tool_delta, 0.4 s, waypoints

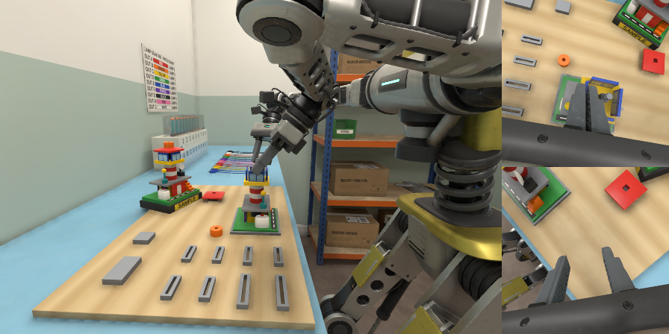R 35 149 773, -27 87 -42, -84 0 54, 42. L 15 124 538, -61 79 4, 6 0 100, 3. Base. Camera 274, 0 22 98, 100 0 0

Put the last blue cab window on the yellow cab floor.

R511509503494500509500 L499500498500500500515 B500500500
